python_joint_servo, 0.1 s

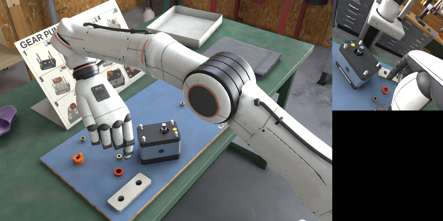R joints 4 58 43 -54 154 133, 657 -23 87, -1 0 -100, -93 35 1, 46, tips 21 21 175, 21 115 178, 9 62 105, -14 57 94, -30 56 85. Torso joints 505. Base. Camera 199 396 708, 44 -62 -64, -82 -58 0
arm.servo_j([0.069, 1.019, 0.744, -0.947, 2.689, 2.322])
arm.gripper.move(0.046)
arm.move_thumb(0.021, 0.021, 0.175)
arm.move_index(0.021, 0.115, 0.178)
arm.move_middle(0.009, 0.062, 0.105)
arm.move_ring(-0.014, 0.057, 0.094)
arm.move_little(-0.030, 0.056, 0.085)
torso.move(0.505)
base.move(0.000, 0.000, 0.000)

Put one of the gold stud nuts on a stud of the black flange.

arm.servo_j([0.057, 1.048, 0.749, -0.871, 2.578, 2.383])
arm.gripper.move(0.034)
arm.move_thumb(0.022, 0.028, 0.161)
arm.move_index(0.023, 0.104, 0.161)
arm.move_little(-0.030, 0.056, 0.084)
